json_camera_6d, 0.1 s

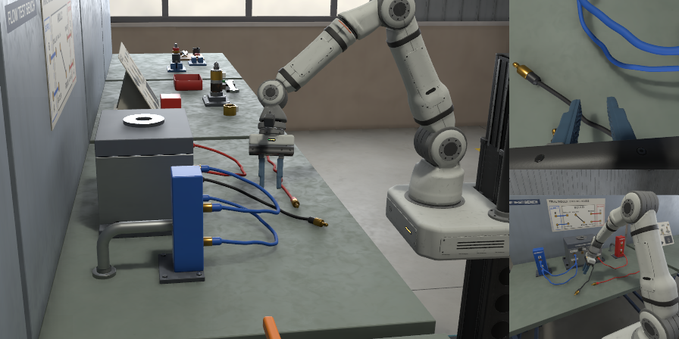R 39 35 1654, -3 99 -12, -100 -3 1, 30. Camera 630, 1 -95 -31
{"arm": {"position": [0.039, 0.035, 1.654], "rotation": [-0.004, -0.120, -0.993, -1.000, -0.027, 0.008], "gripper": 0.030}}

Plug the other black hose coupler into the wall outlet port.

{"arm": {"position": [0.058, 0.039, 1.645], "rotation": [0.138, -0.121, -0.983, -0.989, 0.031, -0.143], "gripper": 0.030}}
